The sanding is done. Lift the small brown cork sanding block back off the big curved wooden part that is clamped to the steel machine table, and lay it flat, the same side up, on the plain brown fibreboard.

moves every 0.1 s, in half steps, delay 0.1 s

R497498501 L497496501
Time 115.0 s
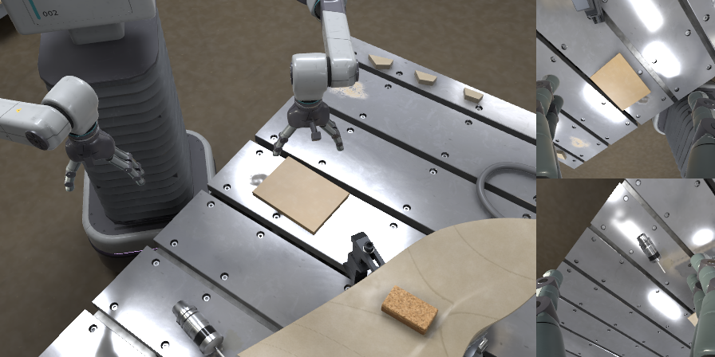C553 R400751443501600500599499514126t500425646i512574647m488574647e312709474 L507773481501600500401501485126t500575645i512426647m488426647e514724574

R506498502 L502492494498496499500
R516500504 L509484484496492499500
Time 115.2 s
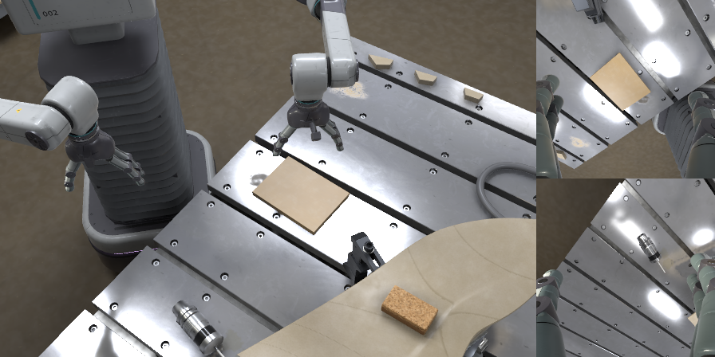C553 R400751443501600500599499514126t500425646i512574647m488574647e312709474 L507773481501600500401501484126t500575645i512426647m488426647e514724574

R533506504 L516476470493488497500
R546512503 L524472460491484496500
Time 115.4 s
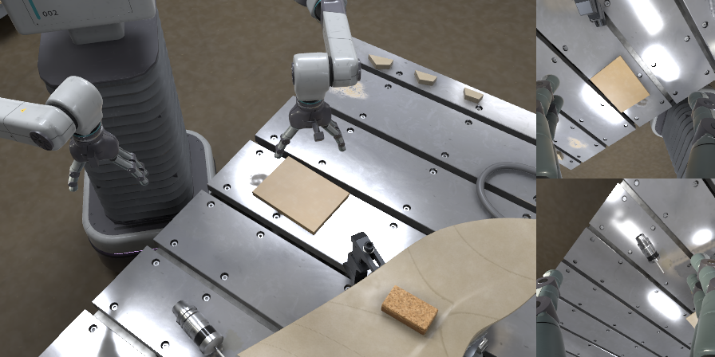C553 R403751443501600500599499514126t500425646i512574647m488574647e314709475 L509771478502600498402501481126t500575645i512426647m488426647e514724573

R559518504 L530466452491480494500
R568524503 L530462447490478494500
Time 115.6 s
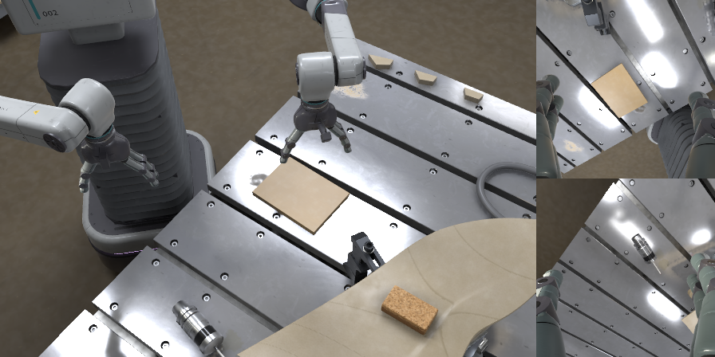C553 R409753443500600500599499514126t500425646i512574647m488574647e319708475 L512768473503600495404502474126t500575645i512426647m488426647e513725570

R568534503 L530458445487476495500
R562542505 L533458444487476495500
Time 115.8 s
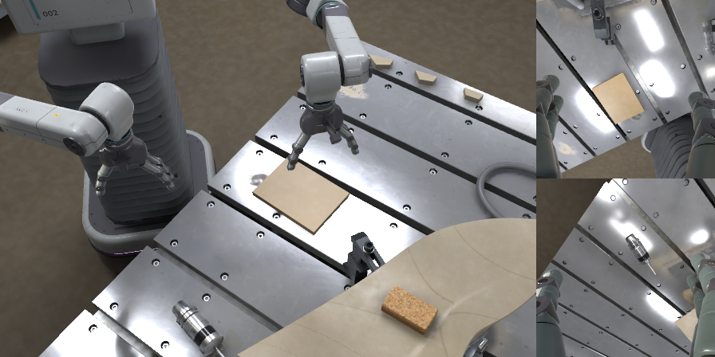C553 R417757443500600500599500514126t500425646i512574647m488574647e327708477 L516764466506599491406503465126t500575645i512426647m488426647e512726565

R552550505 L534456442488476493500e484506444
R535554503 L531458443488476493500
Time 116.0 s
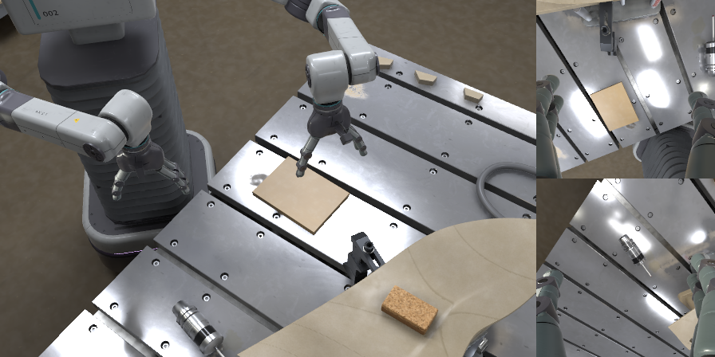C553 R424762444500600501599500514126t500425646i512574647m488574647e335709479 L520760460509599488410502456126t500575645i512426647m488426647e511726560

R521552502 L529460449488478493500
R509546499 L529462454490480494500
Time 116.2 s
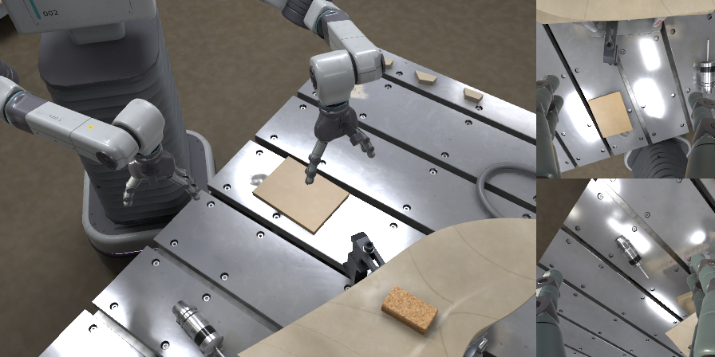C553 R428769444500600501599500514126t500425646i512574647m488574647e340710482 L524756453512598484414502448126t500575645i512426647m488426647e509726554

R500536500 L524468460491482496500
R497530501 L518474466491486496500
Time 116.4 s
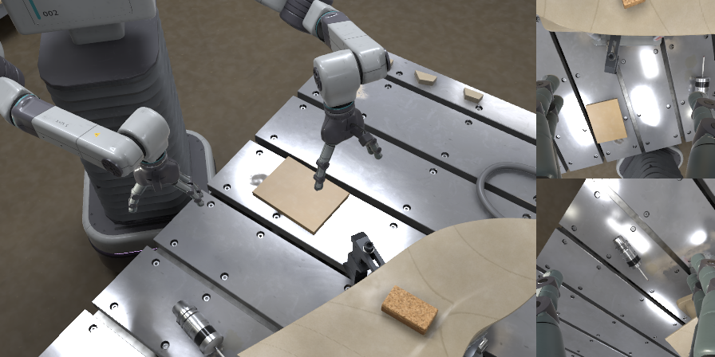C553 R429774443500600500599500514126t500425646i512574647m488574647e342712483 L527752448515597482419502442126t500575645i512426647m488426647e508725549

R497516501 L510484480495492496500
hold
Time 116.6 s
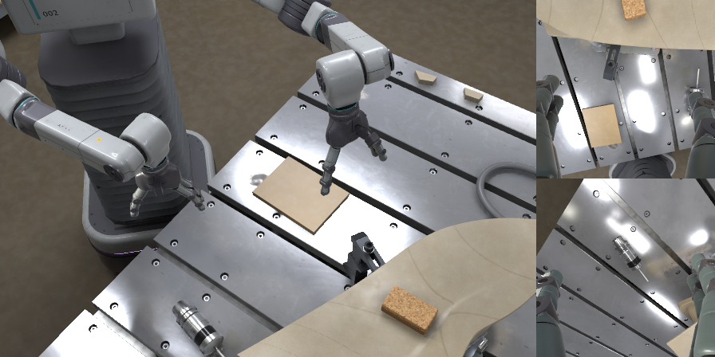C553 R429777443500600500599500514126t500425646i512574647m488574647e343713484 L529750444517597480421501438126t500575645i512426647m488426647e507724545

hold
hold
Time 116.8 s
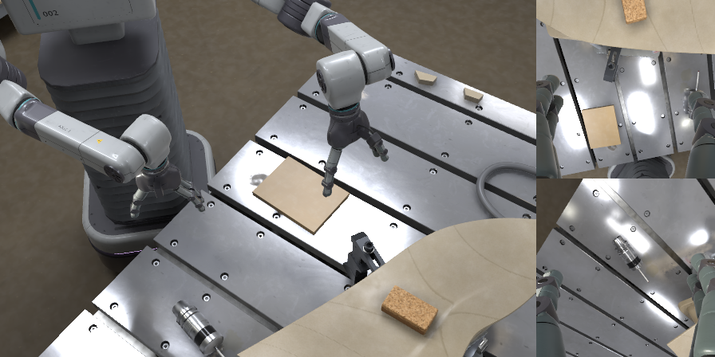C553 R429777443501600500599499514126t500425646i512574647m488574647e343714484 L530750444517596480422501438126t500575645i512426647m488426647e507723544

hold
hold
R495494502 L495492502
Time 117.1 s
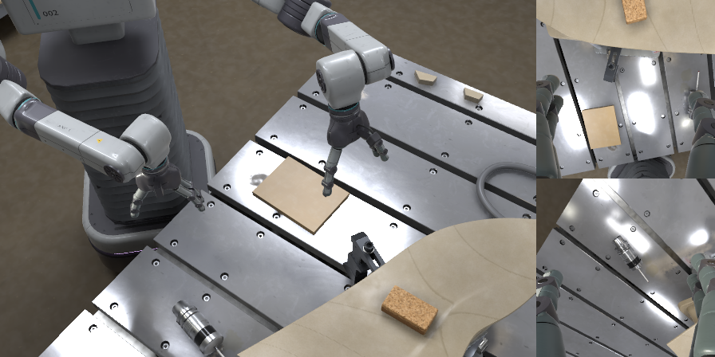C553 R429777443501600500599499514126t500425646i512574647m488574647e343714484 L530750444518596480422501438126t500575645i512426647m488426647e507723545

R494492504
hold
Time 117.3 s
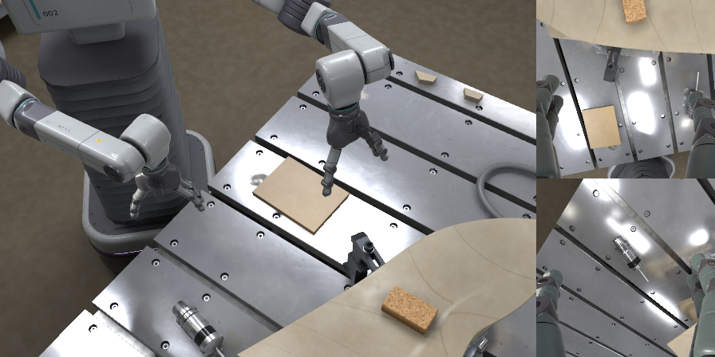C553 R428777443501600500599499514126t500425646i512574647m488574647e343714484 L529750444518596480422501438126t500575645i512426647m488426647e507723545

hold
hold
R497500503 L497498503
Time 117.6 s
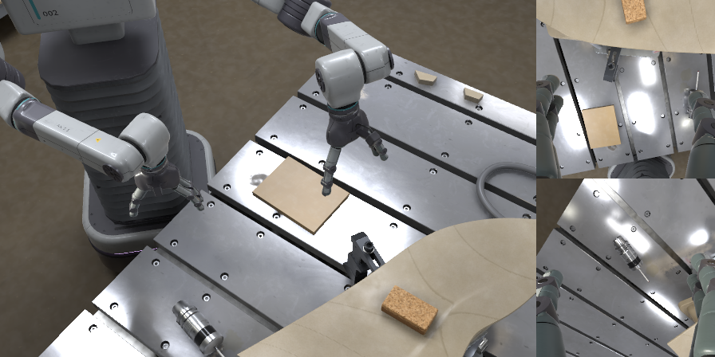C553 R428777443501600500599499514126t500425646i512574647m488574647e342714483 L529750444518596480422501438126t500575645i512426647m488426647e507723545

R496506500e506508500 L497504503e503504497
R496516500e505520493 L497516501e509506499
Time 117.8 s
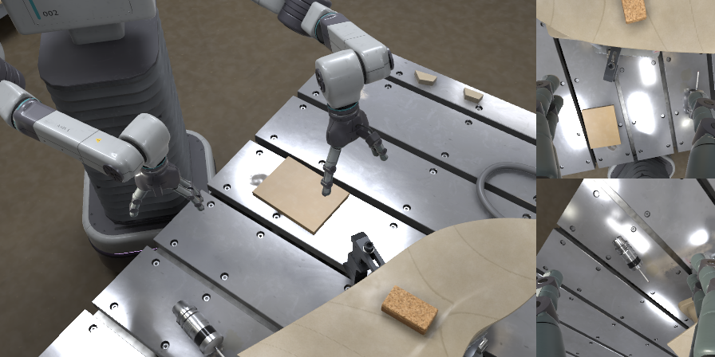C553 R428777443501600500599499514126t500425646i512574647m488574647e342714483 L529750444518596480422501438126t500575645i512426647m488426647e507723545

R497528501e503532488 L497528501e513516499
R497538501e500542485 L498536499e513526499
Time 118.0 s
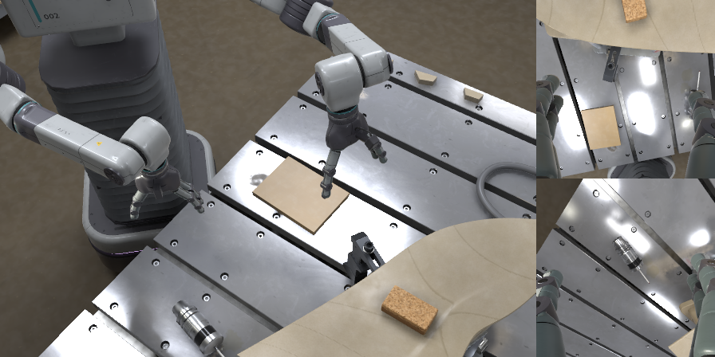C553 R428780443501600500599499514126t500425646i512574647m488574647e342716483 L529753444518596480422502438126t500575645i512426647m488426647e508724545

R497546501e500546483 L498544499500500500500e513532499
R497546501502500501500e500548483 L499548502e513534499
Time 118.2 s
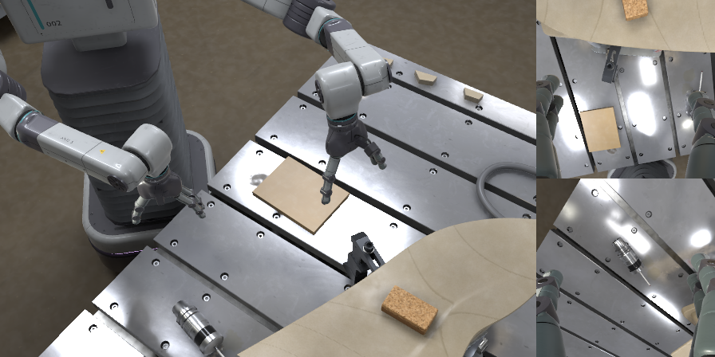C553 R428786443501600500599499514126t500425646i512574647m488574647e341721481 L529758444518596480422502438126t500575645i512426647m488426647e510727546

R497546503e500552483 L499548504e512538498
R497544503e499552480 L497544503e510540496
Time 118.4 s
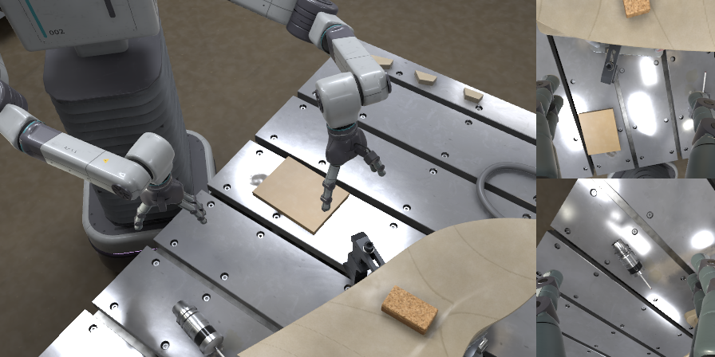C553 R428791443500600501599500514126t500425646i512574647m488574647e340726478 L529764444518596480422502438126t500575645i512426647m488426647e512730546

R497538503e497550480 L497538503500500500500e509540493
R499538504e499550480 L499536504e507540492
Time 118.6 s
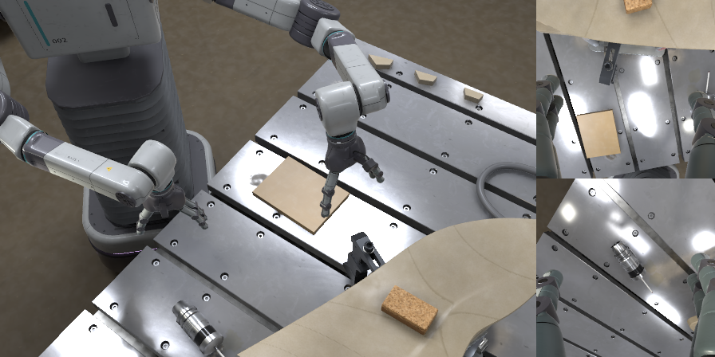C553 R428797443500600501599500514126t500425646i512574647m488574647e339732476 L529770444518596481422502438126t500575645i512426647m488426647e513735547

R499534502e499548480 L497534501e507540492
R497536501e499550480 L499534502e507540492
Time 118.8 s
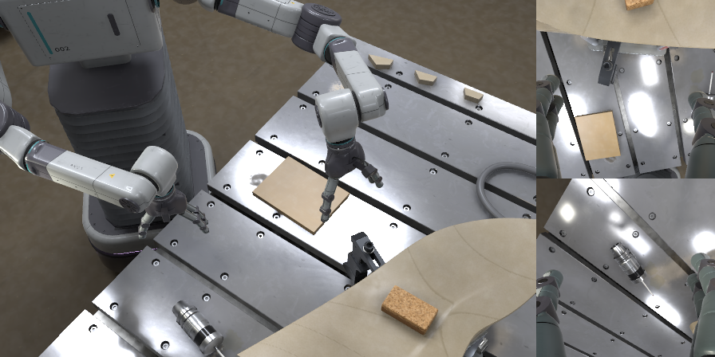C553 R428802443500600501599500514126t500425646i512574647m488574647e338738473 L529775444518597481422502438126t500575645i512426647m488426647e515739547

R497536501e500550478 L499536504e507542492
R497536501e500550478 L499536502e507542492
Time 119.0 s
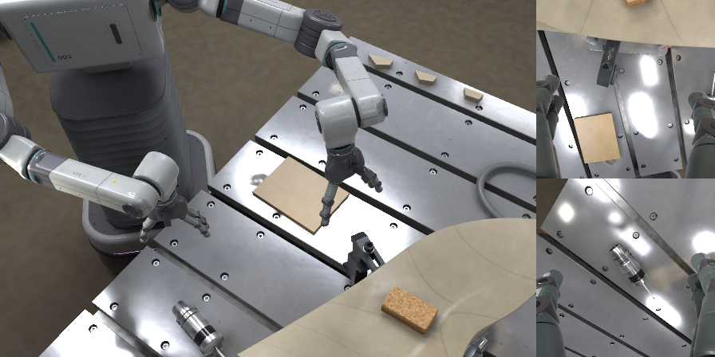C553 R428806443500600501599500514126t500425646i512574647m488574647e337744471 L529779444518597481422502438126t500575645i512426647m488426647e516743547

R497540503e500552478 L497538501e508542490
R497536501e500552478 L497534503502500501500e508542490
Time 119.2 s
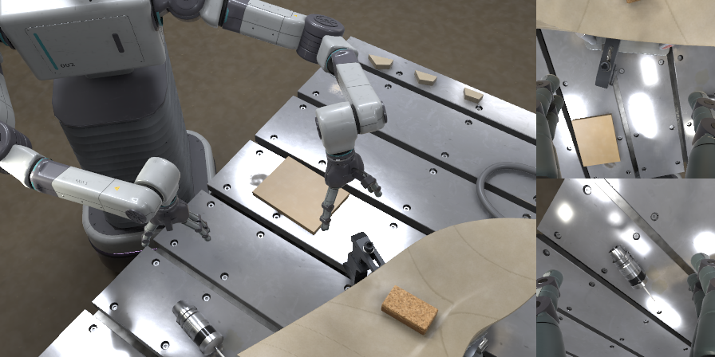C553 R428811443500600501599500514126t500425646i512574647m488574647e337749468 L529784444518596481422502438126t500575645i512426647m488426647e517747547

R499534502e500552478 L497534503e508542490
R499534502501500498500e501552477 L499534502e509542493
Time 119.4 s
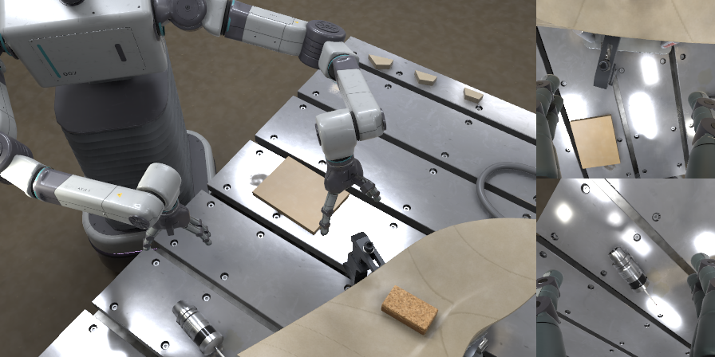C553 R428815443500600501599500514126t500425646i512574647m488574647e336755466 L529788444517597481422502438126t500575645i512426647m488426647e518752547

R499536504e501554477 L499536502e509542495
R497536501e503554477 L499534504e509542495
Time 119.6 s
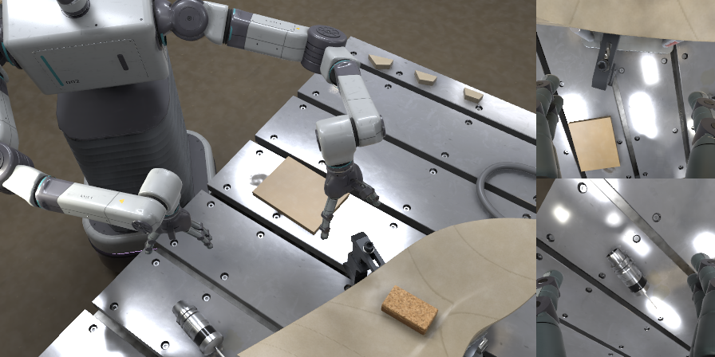C553 R428820443501600501599499514126t500425646i512574647m488574647e335761463 L529792444518597482422502438126t500575645i512426647m488426647e519756547

R497534501e503552477 L499532504e509542495
R497532501e503554477 L497532503498500499500e509540495
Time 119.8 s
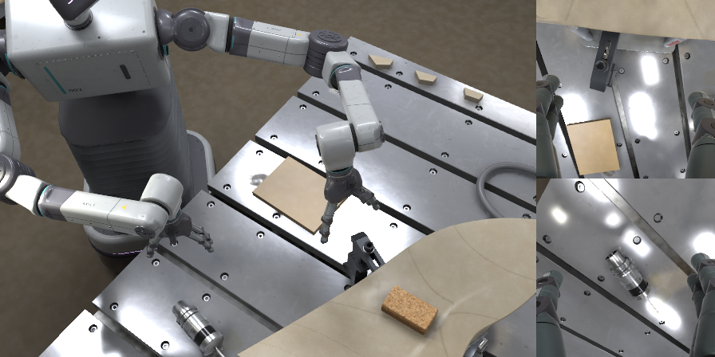C553 R428824443501600501599499514126t500425646i512574647m488574647e335767460 L529797444518597482422502438126t500575645i512426647m488426647e520759547

R499532504e503556475 L497530503e509540495
R497526501497500501500e504552474 L499526504e507540494
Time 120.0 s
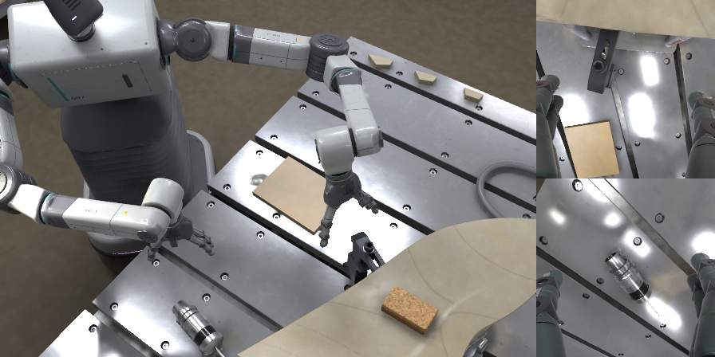C553 R428828443501600501599499514126t500425646i512574647m488574647e334773457 L529801444518596481422502438126t500575645i512426647m488426647e521763547

R497516501e504546474 L499514504e507536492
Re504526484 L499502504497500501500e504524495
